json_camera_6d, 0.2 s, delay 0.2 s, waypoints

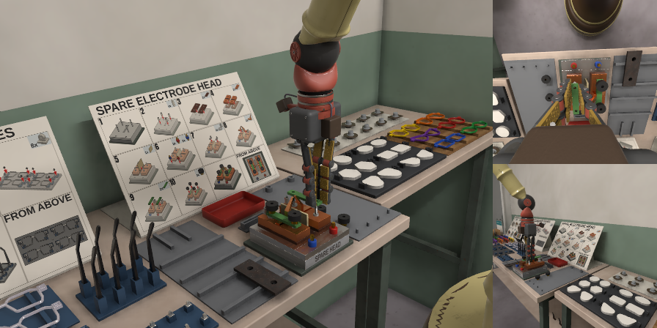R 134 59 924, 6 92 38, -74 29 -60, 14. Base. Camera 1342, -5 -92 -38
{"arm": {"position": [0.134, 0.059, 0.924], "rotation": [0.669, 0.247, -0.701, -0.741, 0.293, -0.604], "gripper": 0.014}, "base": [0.000, 0.000, 0.000]}

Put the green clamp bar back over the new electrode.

{"arm": {"position": [0.134, 0.063, 0.927], "rotation": [0.676, 0.246, -0.694, -0.734, 0.299, -0.609], "gripper": 0.007}, "base": [0.001, -0.001, 0.000]}
